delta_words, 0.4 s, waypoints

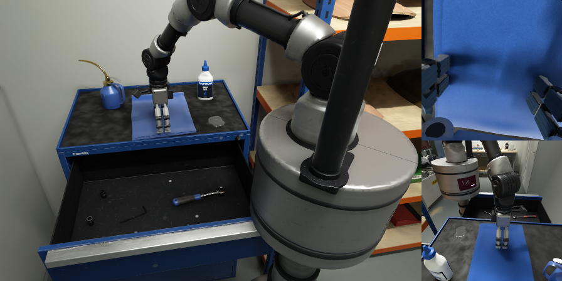R -178 625 995, 0 100 0, -21 0 98, 120. Camera 824, 1 58 82, 100 -1 0

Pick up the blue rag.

R down 6 near 2 tipaway 0
